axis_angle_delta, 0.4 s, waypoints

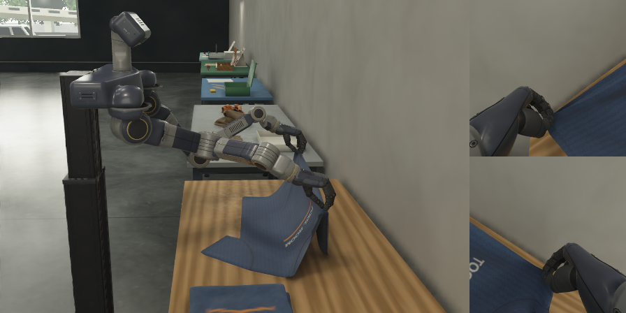R 660 -303 1025, 34 -2 -94, 94 -7 34, 0, tips 16 45 122, 19 61 126, 4 57 125, -12 52 122, -27 53 109. L 702 300 1025, 35 -2 -94, -94 6 -35, 0, tips 16 -44 122, 20 -60 126, 5 -58 125, -12 -54 122, -27 -55 109. Base. Camera 298 -1649 1572, 7 96 -28, 100 -7 1

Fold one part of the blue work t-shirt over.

right position: 0.0 -0.1 0.2; rotation: -0.78 -0.62 0.06 0.2; gripper: 0.0; thumb: 0.3 2.1 -1.1; index: 0.1 -2.0 -0.8; middle: 0.0 -0.9 -0.4; ring: 0.0 0.0 0.0; little: 0.0 0.0 0.0
left position: 0.1 0.0 0.3; thumb: 0.3 -2.0 -1.0; index: -0.1 1.7 -0.6; middle: 0.0 0.6 -0.3; ring: 0.0 0.0 0.0; little: 0.0 0.0 0.0
base: 0.0 0.0 0.0
